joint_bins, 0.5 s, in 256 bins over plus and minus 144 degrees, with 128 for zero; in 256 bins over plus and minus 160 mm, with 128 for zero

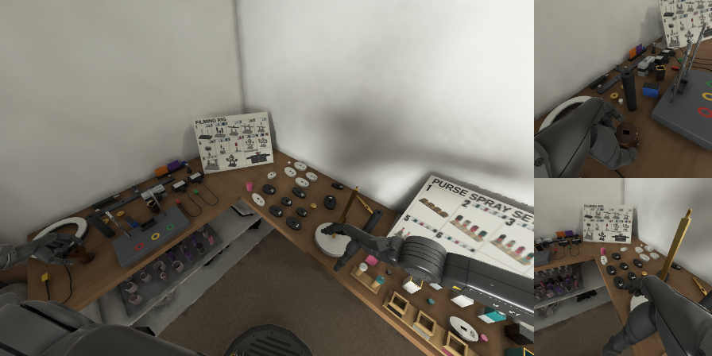R joints 69 61 -97 121 -128 26 -111, 381 -97 909, -18 54 -82, 95 31 0, 96, tips 15 -12 123, 21 106 124, 4 106 125, -13 107 122, -28 104 102. L joints -9 54 67 33 72 -79 -49, 180 758 823, 21 -39 -90, -88 -48 0, 33, tips 15 -14 124, 15 -80 125, 6 -43 75, -10 -40 66, -21 -39 60. Torso joints 340. Base. Head 15 42. Camera 77 24 1439, 71 19 -67, 26 -97 0

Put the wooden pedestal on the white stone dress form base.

128 128 128 128 128 128 128 255 128 128 128 128 128 128 128 128 128 128 128 128 128 128 128 128 128 128 128 128 128 128 67 128 124 128 128 132 128 128 128 128 128 128 128 128 128 128 128 128 128 128 128 128
